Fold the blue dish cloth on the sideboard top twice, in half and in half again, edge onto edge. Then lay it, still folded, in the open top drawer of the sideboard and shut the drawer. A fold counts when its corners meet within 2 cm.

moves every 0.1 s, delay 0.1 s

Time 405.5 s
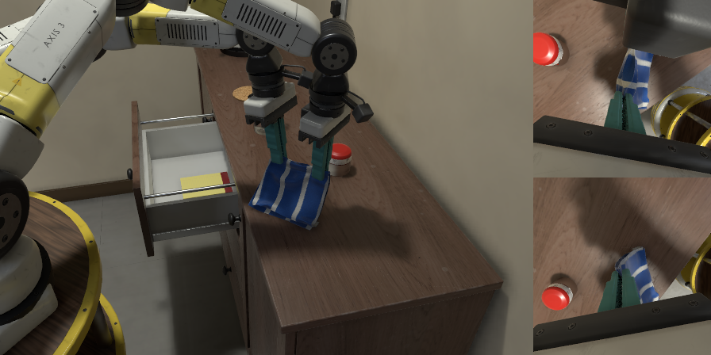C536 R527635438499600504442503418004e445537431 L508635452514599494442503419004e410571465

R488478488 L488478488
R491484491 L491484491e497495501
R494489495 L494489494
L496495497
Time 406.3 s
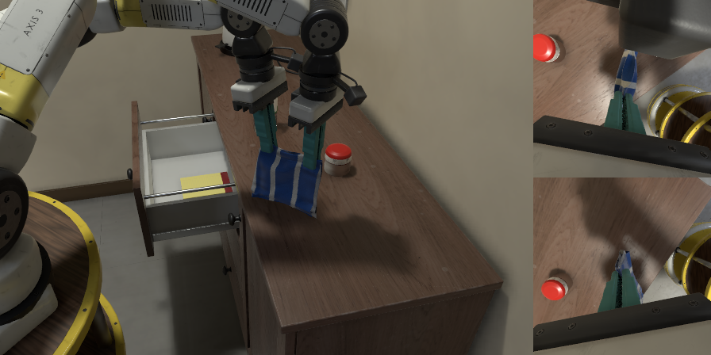C536 R524628434499600504442502418004e441531428 L504628447514599494442503419004e408566466

hold
L499499500
L500499501
hold
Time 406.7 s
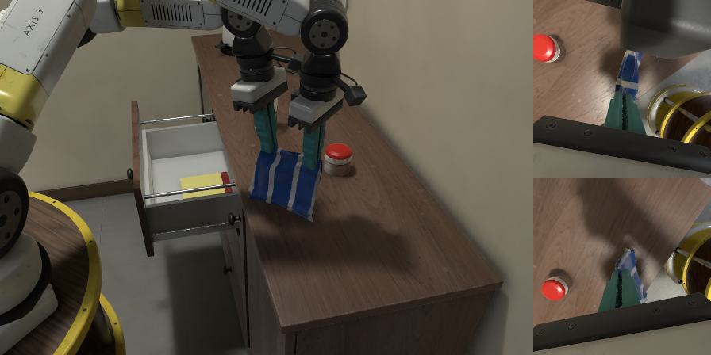C536 R524628434499600504442502418004e441531428 L504628448514599494442503419004e408566466

hold
L498499499
hold
hold
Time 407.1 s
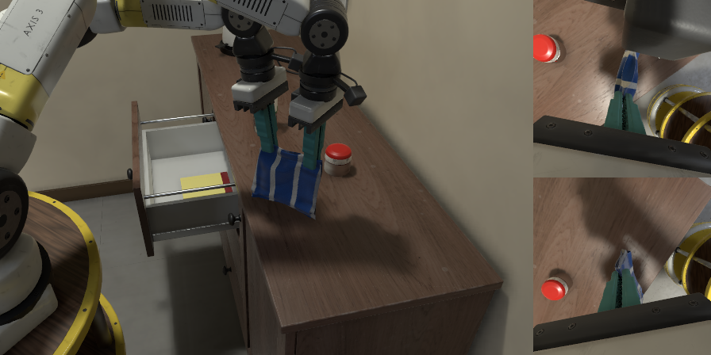C536 R524628434499600504442502418004e441531428 L504628448514599494442503419004e408566466

hold
hold
Le504512500
Le505521502
